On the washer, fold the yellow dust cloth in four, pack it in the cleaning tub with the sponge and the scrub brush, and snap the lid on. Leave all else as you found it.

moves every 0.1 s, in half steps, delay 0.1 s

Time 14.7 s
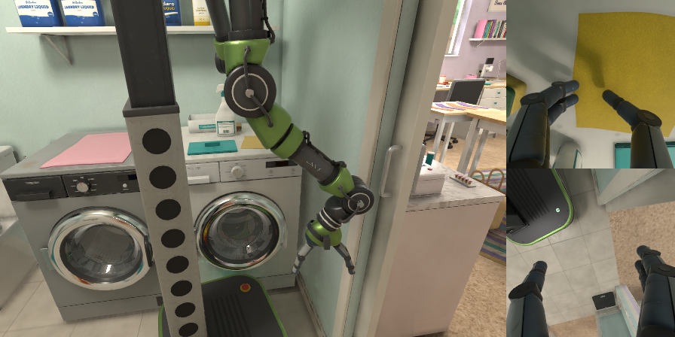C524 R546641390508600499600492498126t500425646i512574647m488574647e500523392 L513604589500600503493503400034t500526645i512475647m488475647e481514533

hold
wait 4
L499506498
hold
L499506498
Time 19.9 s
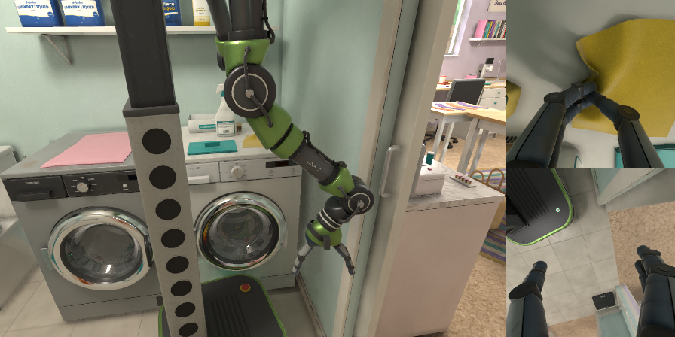C524 R546641390508600499600492498126t500425646i512574647m488574647e500523392 L513606589500600503494503400000t500500644i512500646m488499646e481514533

L499484487513496499500
L499484487513496499500
L498486486513496499500
L500486484513496499500
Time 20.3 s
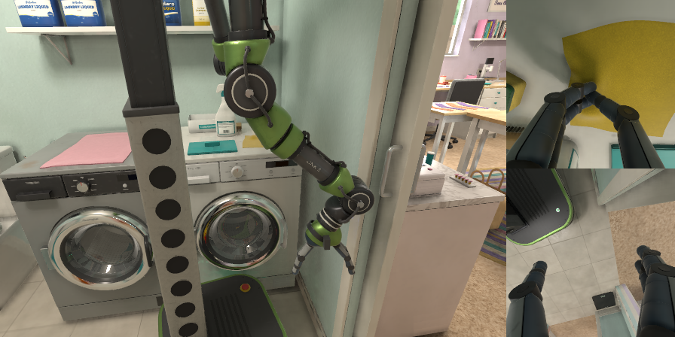C524 R546641390508600499600492498126t500425646i512574647m488574647e500523392 L513602588500600509497509400000t500500644i512500646m488499646e479517526

L499488487511498501500t500505501i500496501m500497501
L501492489508498501500
hold
Lt500501500i500500499m500500499
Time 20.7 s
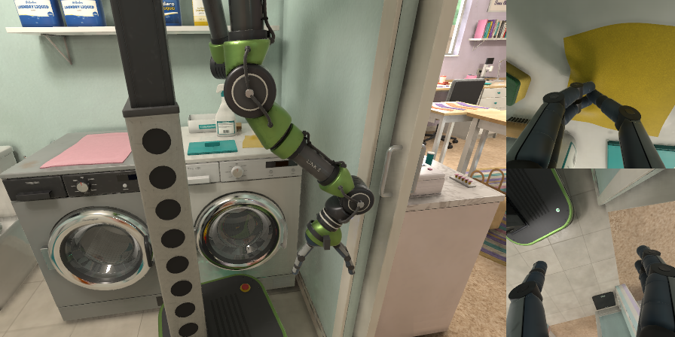C524 R546641390508600499600492498126t500425646i512574647m488574647e500523392 L513600586500599515498515401000t500504645i512497647m488497647e477519521

Lt500493496i500505497m500506497
Lt500490495i500508496m500508496
Lt500485491i500512494m500512494
Lt500484491i500513494m500513494
Lt500486492i500511494m500512494
Lt500485492i500512494m500512494
Lt500487493i500510495m500511495
hold
Lt500488494i500509495m500510495
Lt500489495i500508496m500509496
Lt500490495m500508496
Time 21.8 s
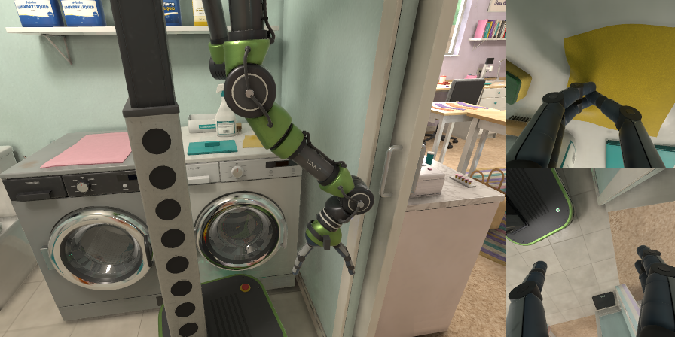C524 R546641390508600499600492498126t500425646i512574647m488574647e500523392 L513600586500599515498515401000t500502644i512498646m488498646e477519521

Lt500492496i500506497m500507497
Lt500494497i500505498m500505498
Lm500506497
Lm500506497
Lm500505497
hold
Lt500493496i500506497m500506497
Lt500491495i500507496m500508496
Li500508496
Lt500488494i500510495m500510495
Lt500487493i500511495m500511495
Lt500488493i500510495
Lt500490495i500508496m500509496
Lt500491495m500508496
hold
Li500507496
Li500508496
Lt500490495
Lt500489494i500509495m500509495
Li500509496m500509496
hold
L497502497t500498498i500501499m500501499
L498502494502500499500t500521504i500479503m500479503
L498502489t500541504i500463503m500464503
L498502483503498500500t500546502i500458502m500459502
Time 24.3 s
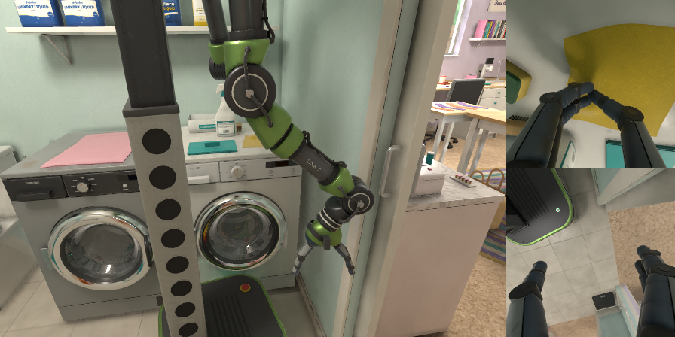C524 R546641390508600499600492498126t500425646i512574647m488574647e500523392 L513600585500599516498516401018t500518647i512483648m488483648e476519520

L499502477
L496502471t500517498i500480498m500480498
L496504469500498500500m500489498
L495506467499496498500
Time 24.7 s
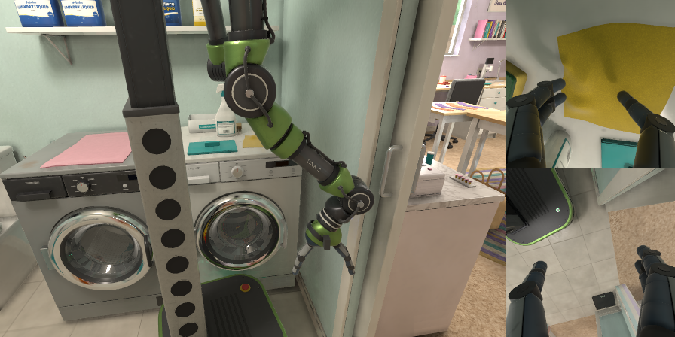C524 R546641390508600499600492498126t500425646i512574647m488574647e500523392 L513600581500599517499517401081t500551646i512452647m488452647e475520516

L496510469494496500500
L496516471489496499500
L499522480484498500500
L498526489480498499500
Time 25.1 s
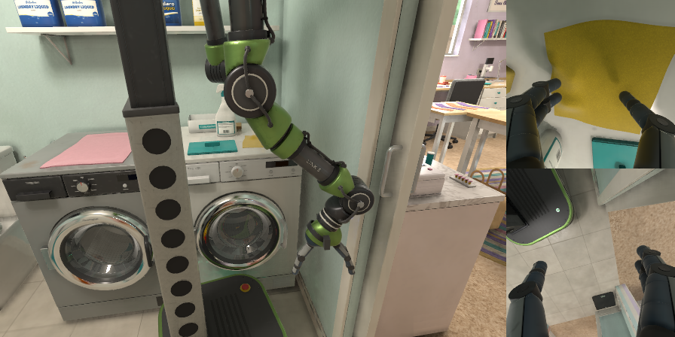C524 R546641390508600500600492498126t500425646i512574647m488574647e500523392 L512601577500599512501512401085t500551646i512449647m488450647e474521514

L499524496482500500500
L499518498486500499500
L500512500492500499500
L499508498494500500500
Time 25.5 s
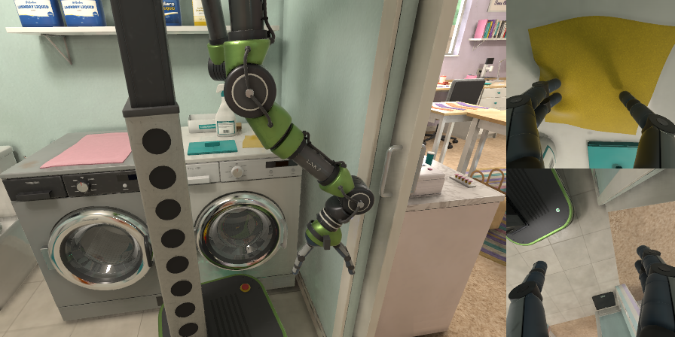C524 R546641390508600499600492498126t500425646i512574647m488574647e500523392 L512604576500600504501504400085t500552646i512449647m488449647e476519519

hold
hold
hold
hold
L499506498
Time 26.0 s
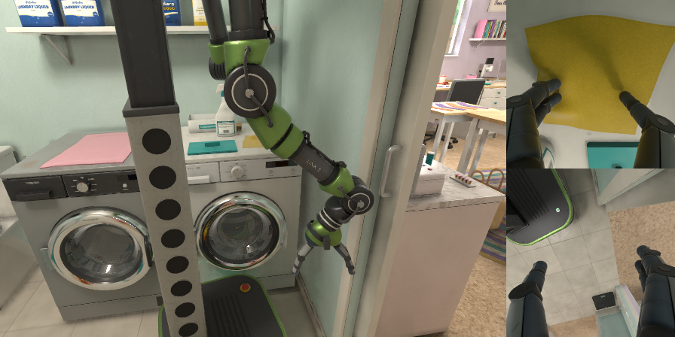C524 R546641390508600499600492498126t500425646i512574647m488574647e500523392 L512604576500600502501502400085t500552646i512449647m488449647e476519520

L499508498
L497512500497500500500
L498512501
L498512501
L500512500
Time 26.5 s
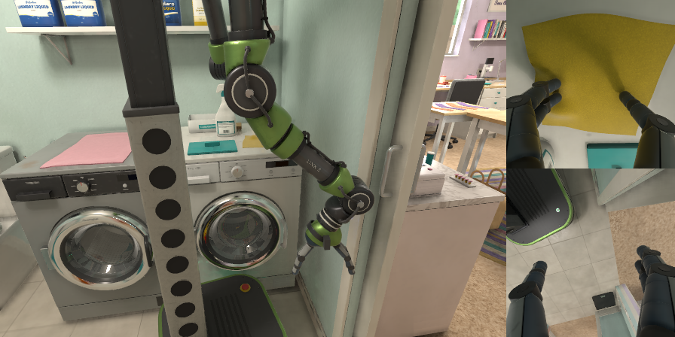C524 R546641390508600499600492498126t500425646i512574647m488574647e500523392 L512605576500600501501501400085t500552646i512449647m488449647e477519521

hold
hold
hold
hold
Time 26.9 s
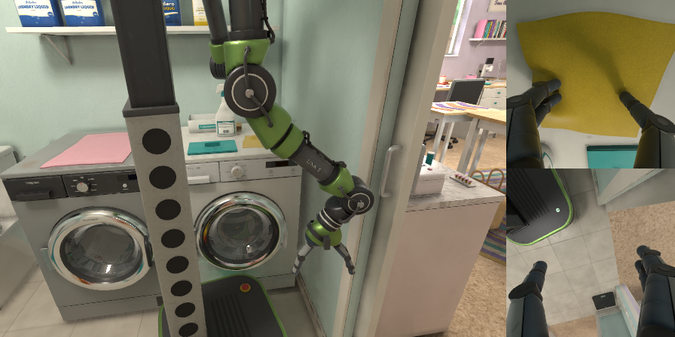C524 R546641390508600499600492498126t500425646i512574647m488574647e500523392 L512606576500600501501501400085t500552646i512449647m488449647e477519521

L499504498t500493500i500507500m500508500
Lt500489500i500511500m500512500
Lt500489500i500511500m500512500
Lt500489500i500511500m500512500
Lt500489500i500512500m500512500
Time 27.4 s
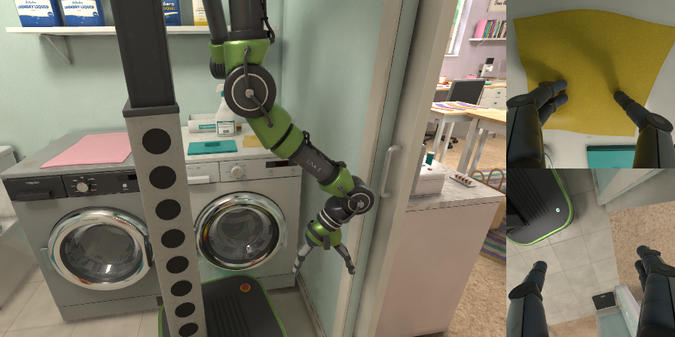C524 R546641390508600499600492498126t500425646i512574647m488574647e500523392 L512606576500600501501501400059t500539646i512462647m488464647e477519521

Lt500489500i500511500m500510500
Lt500496499i500503499m500503499
L500506500500500500500t500497500i500503500m500503500
Lt500497499i500503499
Lt500493499i500506499m500505499
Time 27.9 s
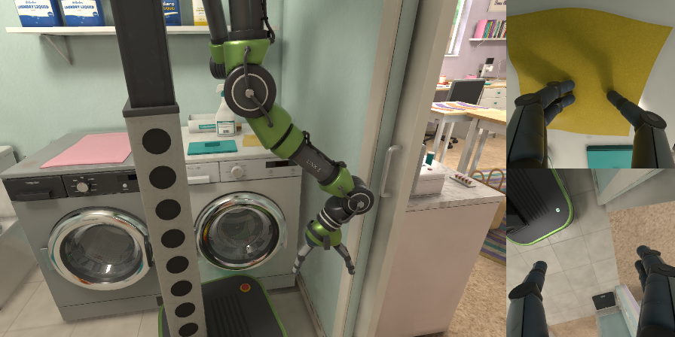C524 R546641390508600499600492498126t500425646i512574647m488574647e500523392 L512606576500600501501501400045t500532645i512469647m488470646e477519522

Lt500499500i500501500m500501500
Lt500496500i500503500m500503500
Lt500501501i500499501m500499501
L498504501t500508500i500493500m500493500
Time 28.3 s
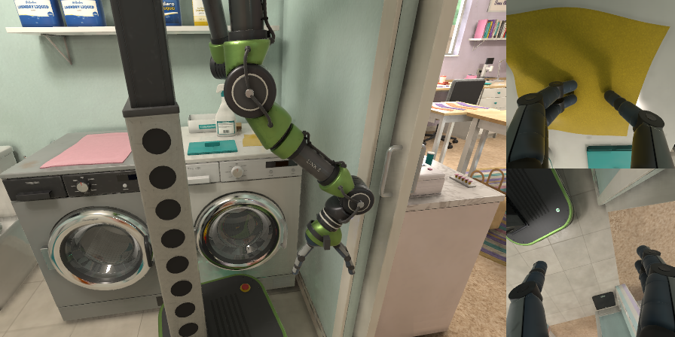C524 R546641390508600499600492498126t500425646i512574647m488574647e500523392 L512606576500600501501501400038t500528645i512473646m488473647e477519522

L498504504t500519500i500484500m500484500
L499504511t500530499i500478500m500478500
L499504520t500528498
L498504525t500521498m500489500
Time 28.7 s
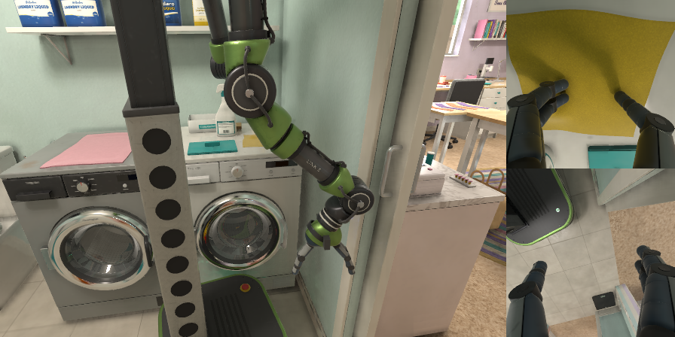C524 R546641390508600500600492498126t500425646i512574647m488574647e500523392 L512606578500600501501501400088t500558644i512452647m488452647e477518523

L498504525t500503500i500495500m500494500
L497502521t500493501m500498500
Lt500490502
Lt500493501
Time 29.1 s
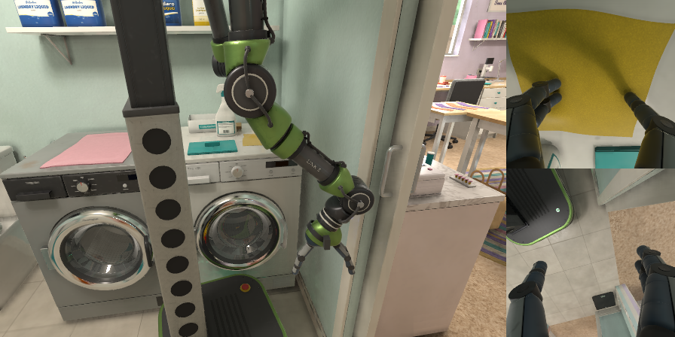C524 R546641390508600499600492498126t500425646i512574647m488574647e500523392 L512606581500600501501501400089t500555645i512449647m488449647e479517527

hold
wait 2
L500504500
L500504500497500500500
L500506500
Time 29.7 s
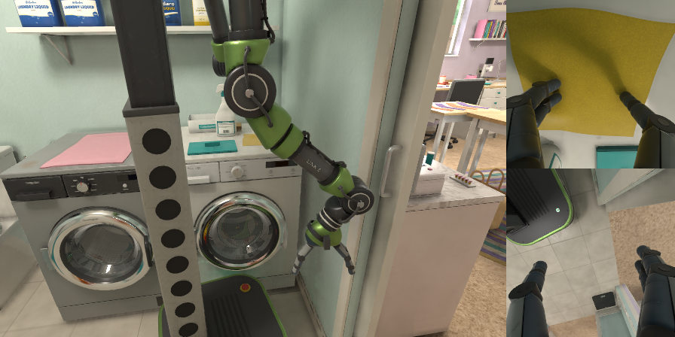C524 R546641390508600499600492498126t500425646i512574647m488574647e500523392 L512606582500600501501501400086t500552646i512449647m488449647e479517527

hold
L499506498497500500500
hold
L499508498497500500500
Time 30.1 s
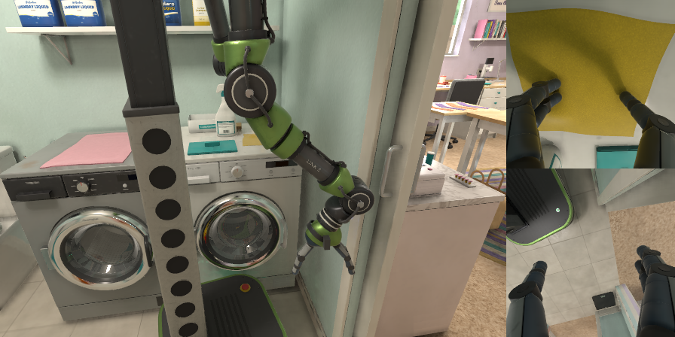C524 R546641390508600500600492498126t500425646i512574647m488574647e500523392 L512606582500600500501500400086t500552646i512449647m488449647e479516528

hold
hold
Li500500499
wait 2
Lt500492500i500508500m500508500
Lt500488500i500513501m500512500
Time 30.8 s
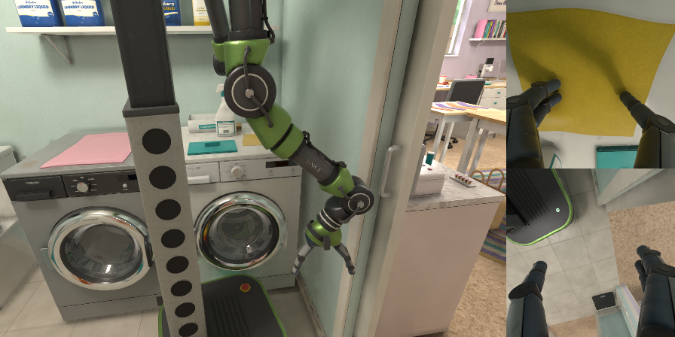C524 R546641390508600500600492498126t500425646i512574647m488574647e500523392 L512606582500600499501499400083t500551646i512451646m488450646e479516528

Lt500488500i500513501m500512500
L497506497t500488500i500512500m500512500
Lt500498500i500502500m500502500
Lt500495499i500505500m500504500
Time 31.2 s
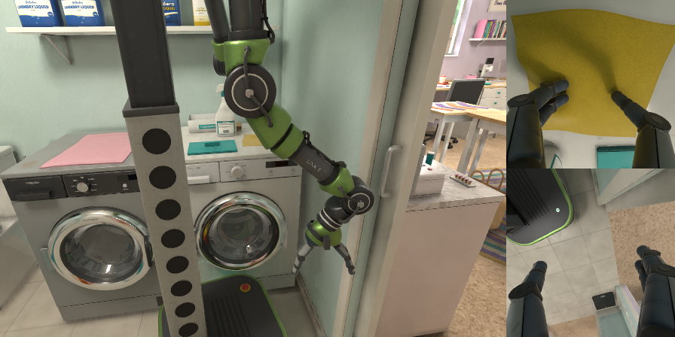C524 R546641390508600499600492498126t500425646i512574647m488574647e500523392 L512606582500600499501499400059t500538646i512462646m488461646e479516528

Lt500497500i500504500m500505500
hold
Lt500499500i500501500m500501500
Lt500496499i500503500m500503500
Lt500499500i500502500
Lt500497500
Lt500502500
